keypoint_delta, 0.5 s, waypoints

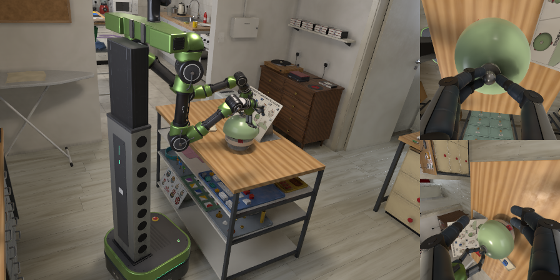R 340 765 1736, 54 78 33, -58 62 -53, 72, tips 0 -45 146, 12 44 147, -12 44 147. L 289 846 2026, -6 100 -3, 90 6 44, 17, tips 0 18 145, 12 -16 147, -12 -17 147. Base. Camera 1093, 4 47 88, 100 -9 0

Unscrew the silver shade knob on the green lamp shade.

R500500500t500500500i500500500m500500500 L494500505483499493536501488t500482491i500514494m500516493
